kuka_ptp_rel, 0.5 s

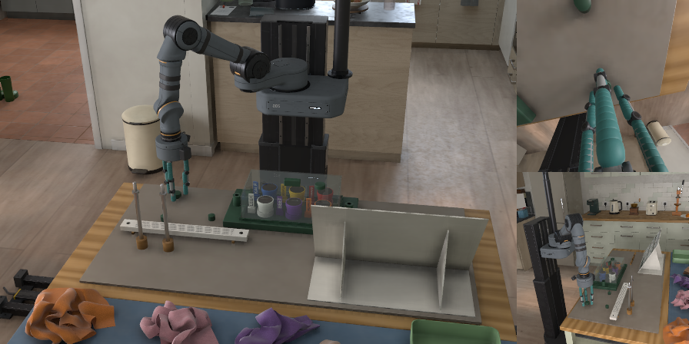R joints 43 0 50 122 -3 9 -75, 403 -318 31, 0 0 -100, 51 -86 0, 48. Torso joints 878. Base. Camera 2207 321 1141, -86 -17 -48, -19 98 -2

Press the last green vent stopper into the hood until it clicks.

GRIP(23.6)
